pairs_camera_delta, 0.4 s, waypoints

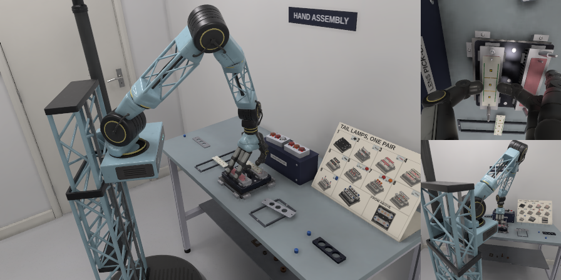R 194 120 1628, 11 88 46, -85 32 -41, 25, tips 0 -27 158, 30 115 165, 0 22 160, -30 115 165. Base. Camera 936, -10 -88 -46

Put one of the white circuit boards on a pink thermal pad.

position x=+0 y=+1 z=+0 rotation rx=+0.0 ry=+0.0 rz=-0.1 grip=+2 thumb thumb_x=+0 thumb_y=-1 thumb_z=+0 index index_x=+0 index_y=+0 index_z=+0 middle middle_x=+0 middle_y=+1 middle_z=+0 ring ring_x=+0 ring_y=+0 ring_z=+0 | base forward=+0 left=+0 turn_left=+0.0
